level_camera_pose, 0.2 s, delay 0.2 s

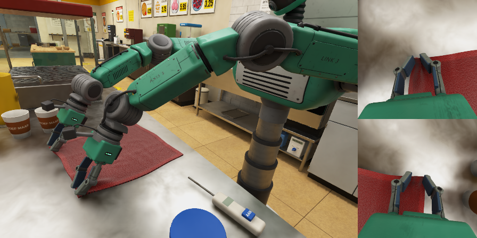R -384 350 526, -43 81 -41, -69 0 72, 28. L -219 350 352, -43 81 -41, -69 -1 72, 15. Base. Camera 1248, 2 40 91, 100 -6 0
R404587381457581459431500572028 L445588338457581459431499572015 B500500500

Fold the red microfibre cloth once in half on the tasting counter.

R404588381458581459431500572010 L445588338458581459431500572008
